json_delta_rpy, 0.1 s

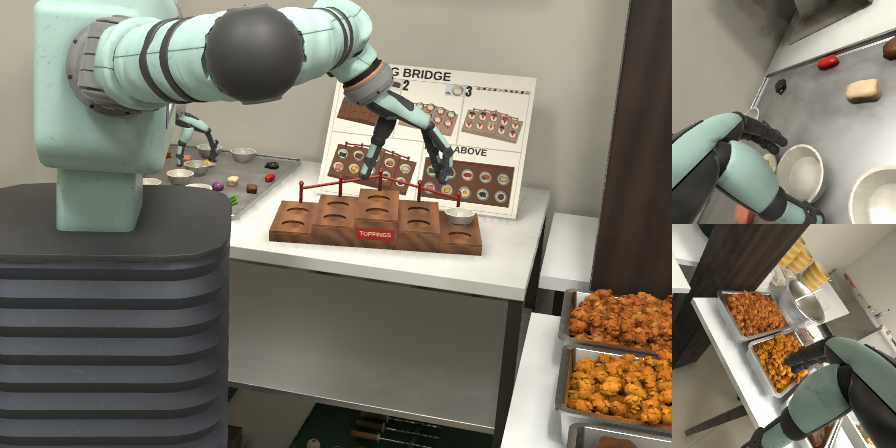R 389 -209 284, 0 0 -100, 100 0 0, 81, tips 13 -10 103, 18 89 104, 3 89 105. L 78 695 39, 0 0 -100, -83 -55 0, 70, tips 13 2 105, 18 -81 106, 4 -81 105. Base. Camera 188 -1416 641, 9 94 -33, 100 -8 4

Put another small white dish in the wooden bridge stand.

{"left": {"position": {"x": -0.2, "y": 0.0, "z": -3.6}, "rotation": {"roll": 0.1, "pitch": -0.2, "yaw": -0.3}, "grip": 0.87}}
